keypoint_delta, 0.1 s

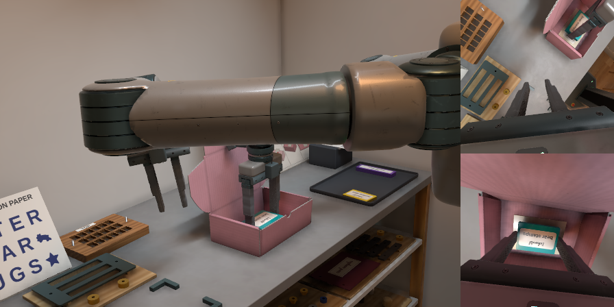R 61 603 1347, 1 100 0, 63 -1 78, 98. L -146 465 1141, 14 98 16, 98 -15 9, 40. Base. Camera 646, -1 30 95, 100 4 0

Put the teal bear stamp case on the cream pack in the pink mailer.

R501517499503500504496500495 L501500500499500500499500500 B500500500
